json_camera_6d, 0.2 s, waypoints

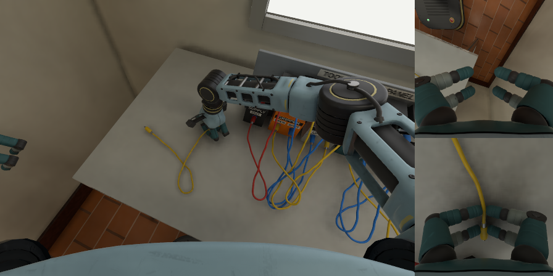R 14 -23 725, -1 51 86, -57 -71 41, 1, tips 19 -8 108, 19 10 107, -19 12 107, -19 -12 107. L -451 54 456, 0 50 86, -100 0 0, 28, tips 19 22 109, 19 -22 109, -19 -22 109, -19 22 109. Base. Head 0 60. Camera 612, 0 -50 -86
{"right": {"position": [0.014, -0.023, 0.725], "rotation": [-0.820, 0.486, -0.303, -0.572, -0.708, 0.414], "gripper": 0.001, "thumb": [0.019, -0.008, 0.108], "index": [0.019, 0.010, 0.107], "middle": [-0.019, 0.012, 0.107], "ring": [-0.019, -0.012, 0.107]}, "left": {"position": [-0.451, 0.054, 0.456], "rotation": [-0.001, 0.864, -0.503, -1.000, -0.001, 0.001], "gripper": 0.028, "thumb": [0.019, 0.022, 0.109], "index": [0.019, -0.022, 0.109], "middle": [-0.019, -0.022, 0.109], "ring": [-0.019, 0.022, 0.109]}, "base": [0.000, 0.000, 0.000], "head": [-0.002, 1.040]}

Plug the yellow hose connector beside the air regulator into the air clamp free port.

{"right": {"position": [0.015, -0.037, 0.698], "rotation": [-0.821, 0.485, -0.301, -0.571, -0.708, 0.416], "gripper": 0.000, "thumb": [0.019, 0.000, 0.101], "index": [0.019, -0.004, 0.097], "middle": [-0.019, -0.001, 0.097], "ring": [-0.019, 0.001, 0.098]}, "left": {"position": [-0.451, 0.055, 0.454], "rotation": [-0.001, 0.865, -0.502, -1.000, -0.001, 0.001], "gripper": 0.029, "thumb": [0.019, 0.022, 0.109], "index": [0.019, -0.022, 0.109], "middle": [-0.019, -0.022, 0.109], "ring": [-0.019, 0.022, 0.109]}, "base": [0.000, 0.000, 0.000], "head": [-0.002, 1.039]}
